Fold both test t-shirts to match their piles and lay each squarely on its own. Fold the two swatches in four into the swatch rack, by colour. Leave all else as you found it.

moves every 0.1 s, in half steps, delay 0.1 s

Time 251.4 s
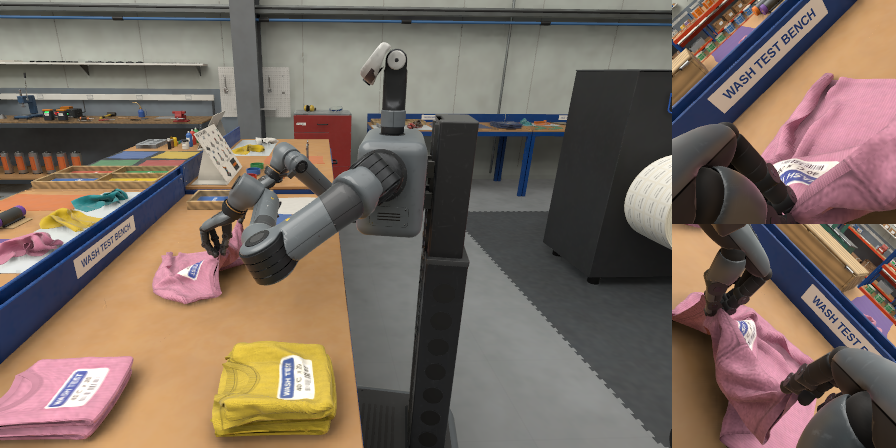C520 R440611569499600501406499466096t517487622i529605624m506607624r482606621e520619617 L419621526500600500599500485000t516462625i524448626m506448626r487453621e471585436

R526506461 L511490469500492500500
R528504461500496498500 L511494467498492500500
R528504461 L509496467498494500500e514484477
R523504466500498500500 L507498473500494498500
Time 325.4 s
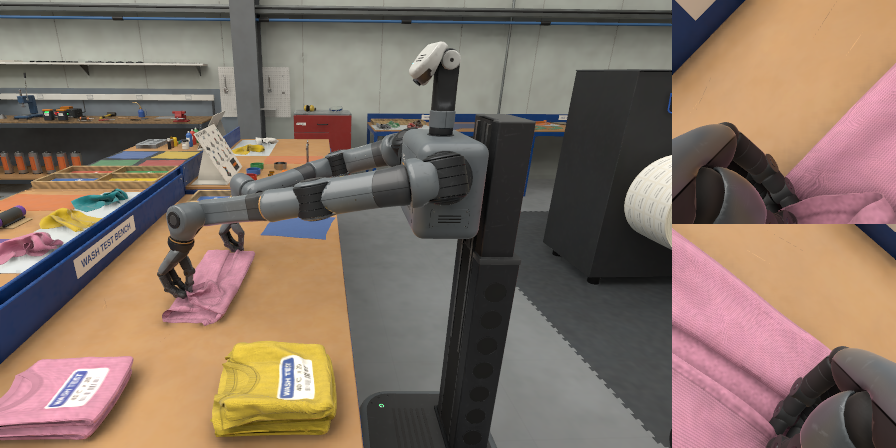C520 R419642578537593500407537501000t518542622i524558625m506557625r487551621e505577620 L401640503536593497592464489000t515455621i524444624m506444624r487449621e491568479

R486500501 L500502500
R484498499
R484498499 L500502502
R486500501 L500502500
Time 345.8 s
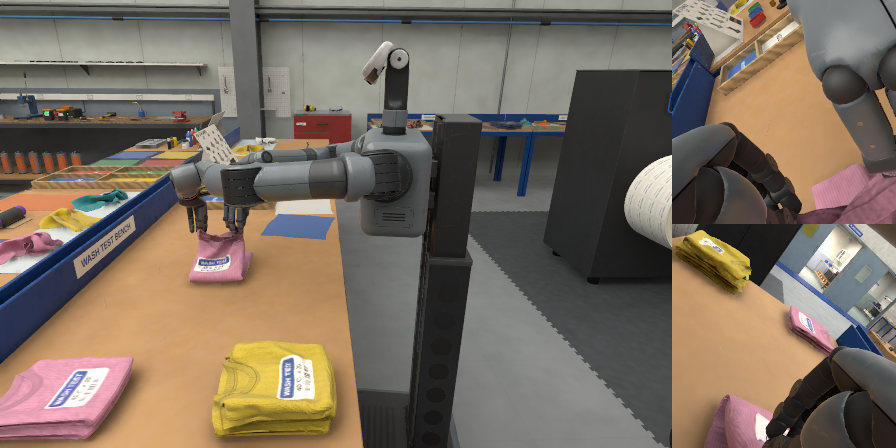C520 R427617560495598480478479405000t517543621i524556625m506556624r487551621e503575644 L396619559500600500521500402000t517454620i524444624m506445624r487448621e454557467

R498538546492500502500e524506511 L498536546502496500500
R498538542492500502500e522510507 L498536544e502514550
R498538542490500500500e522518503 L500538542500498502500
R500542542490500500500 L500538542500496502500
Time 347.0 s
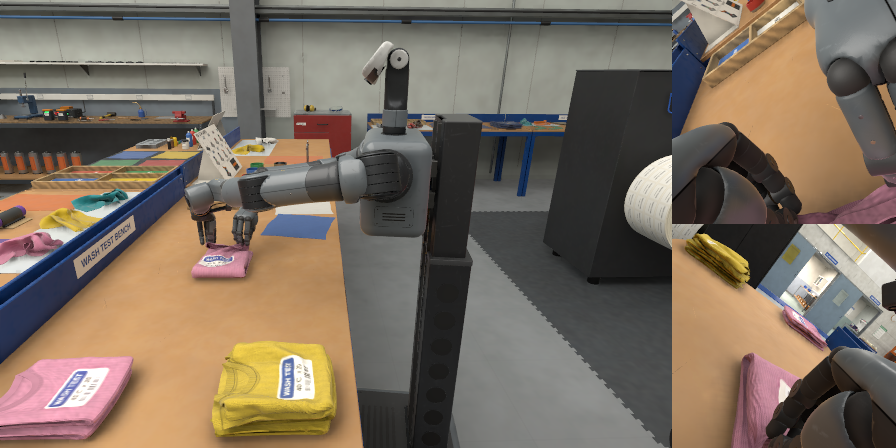C520 R426636579492594466479465409000t517543621i524556625m506556624r487551621e514584646 L395637579501600500525500403000t517454620i524444624m506445624r487448621e457567491

hold
hold
R500504496 L502504500
R502508496 L502508498
R502510496 L500512496
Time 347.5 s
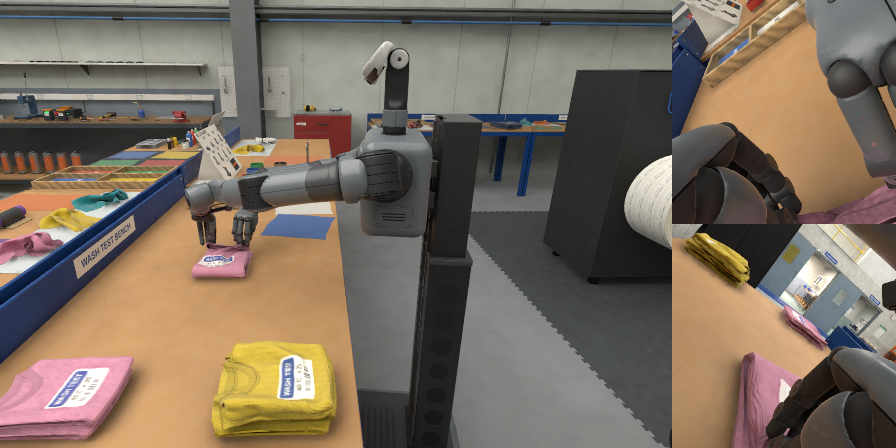C520 R426637579492594466479465409000t517543621i524556625m506556624r487551621e514584646 L395637579500600500525500403000t517454620i524444624m506445624r487448621e457567491

R504510496 L500512496
R504510496 L500510498
R504510496 L500510496
hold
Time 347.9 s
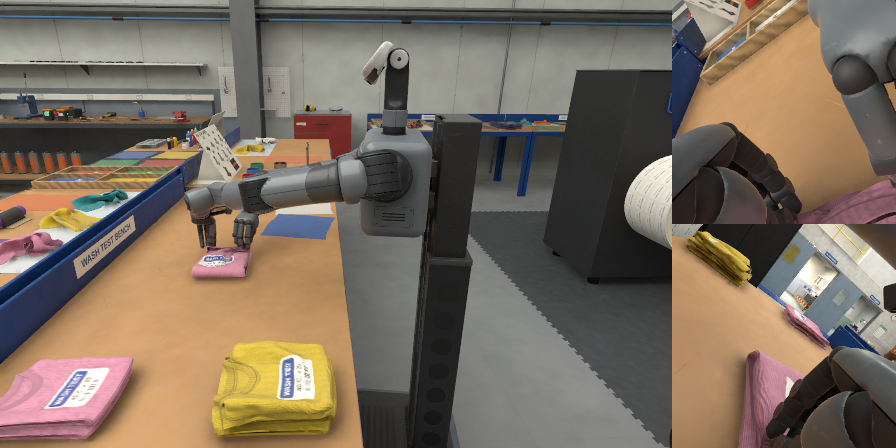C520 R427639578492594466479465409000t517543621i524556625m506556624r487551621e514585646 L395640578501600500525500403000t517454620i524444624m506445624r487448621e457569491

R502502500
hold
hold
R500500502t504525488 L500500502i499517493
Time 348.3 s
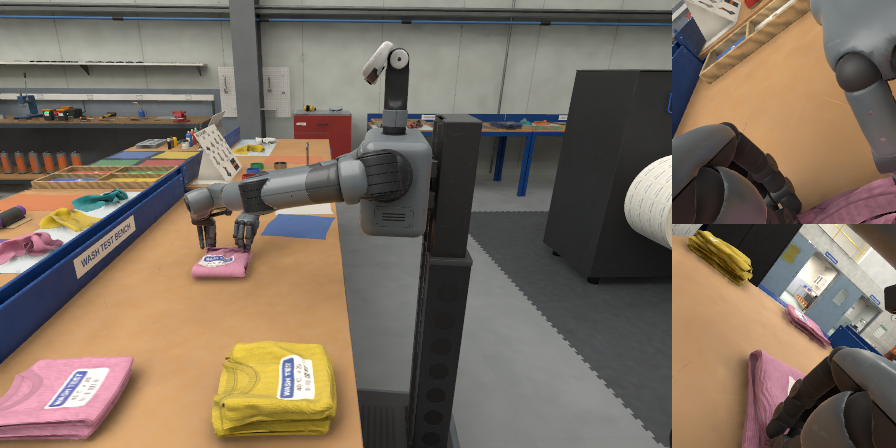C520 R427640578492594466479465409000t517543621i524556625m506556624r487551621e514585646 L395640578500600500525500403000t517454620i524444624m506445624r487448621e457569491

R500500506t503518492i499486494m500493497r500502500 L500500506t503485493i499512495m500505497r500498500
R502500510t501501499i500497498m500501499r499508500 L500500510t501502500i500502499m500498500r499493501
R503500512t500493502i500502500m500502500 L501500512t500510503i500498501m500496501r499493500
R503500512t500485502i501508500m500508500r499510500 L498500510t500518503i501491501m500490501r499489500
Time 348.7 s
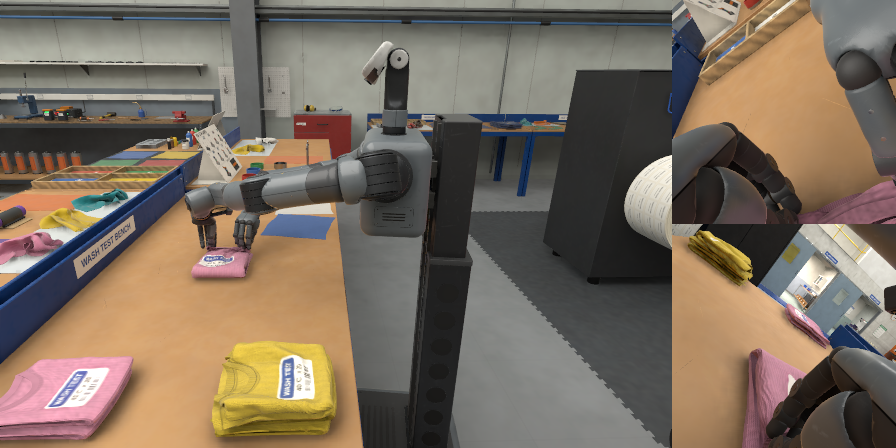C520 R428640579492594466479465409000t517543621i524557624m506557624r487555621e515585646 L395641579501600500525500403000t517456621i524443624m506443624r487444621e458569493

R502500510t500488502i501505500m500504500r500504500 L498500510t500513503i500495501m500496501r500496500
R502500510t500490501i501508500m500507500r499507500 L498498510t500510501i501493500m500494500r499493500
R502498510t500497500i500503500m500502500r500503500 L500498510t500502500i500499500m500499500r500498500
R502494510t500494500i501506500m500506500r499508500 L501496512t500506500i501494500m500494500r499493500
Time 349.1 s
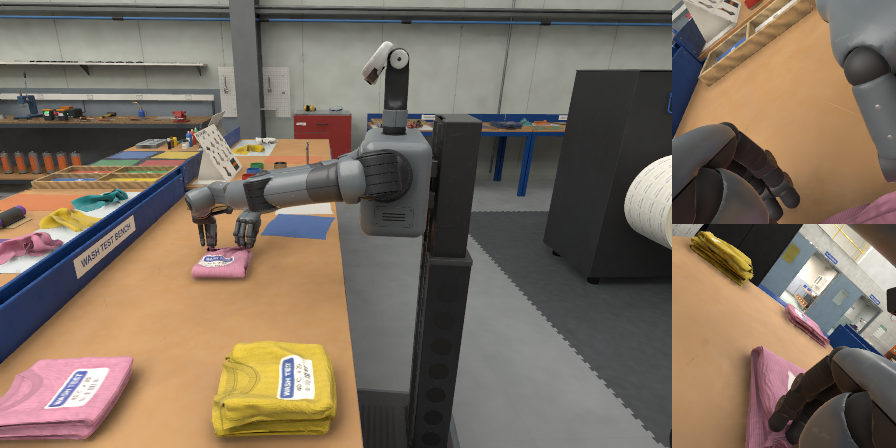C520 R428640582492594466479465409020t517528623i525565625m506565624r486564621e516585647 L395640582501600500525500403019t517471624i525436625m506436625r486435621e459570497

R500492510t500498500i500502500m500502500r500503500 L498492510t500501500i500499500m500499500r500499500
R500492510t500495500i500504500m500505500r500505500 L498490510t500505500i501495500m500495500r500495500
R502488510t500497500 L498488508t500501500i500499500m500499500r500499500
R504484508i500503500 L500484506t500503500i500496500m500496500r500497500
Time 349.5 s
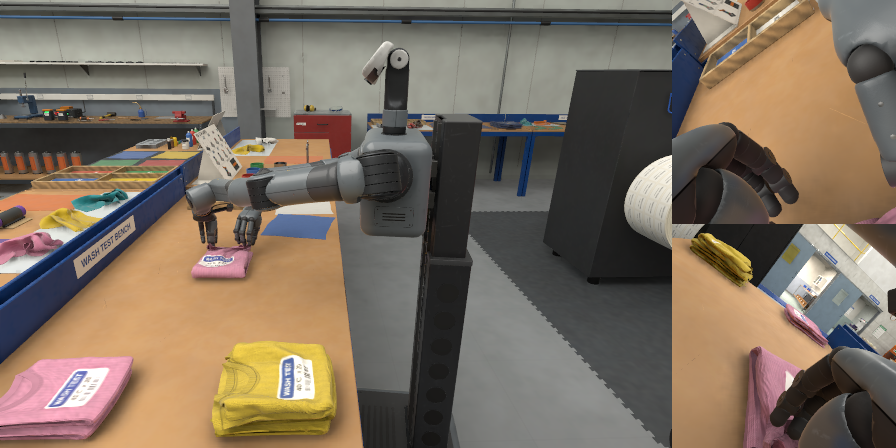C520 R428638584492594466479465409028t517525623i525569625m506569624r485569621e516584647 L395639584501600500525500403026t517475624i525432625m506432625r485431621e460569500

R504478506r500501500 L502480504t500502500m500498500
R506468504e505476512 L502470502
R506460504 L502464500
R504464502 L500466498
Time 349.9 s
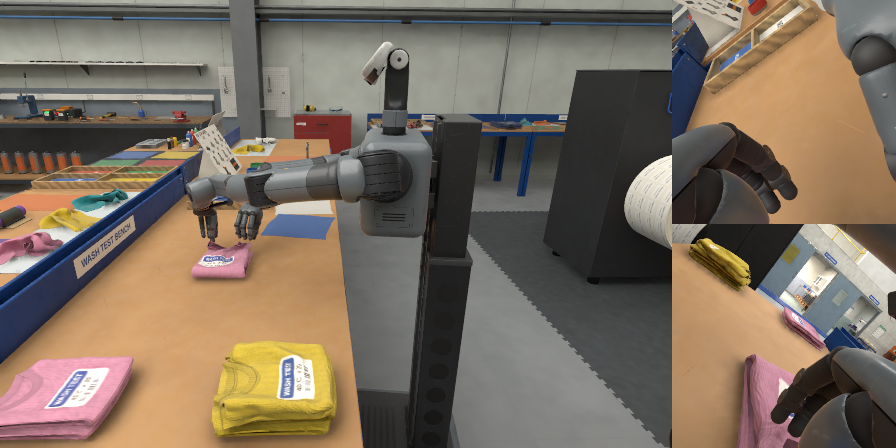C520 R429632585492594467479465409031t517523623i526571625m506571624r485571621e517581649 L395633585500600500525500403030t517477624i526429625m506430625r485430621e459567499

R504474500 L500474500e496480490
R502486500 L502486500
R500494500 L500496500
hold
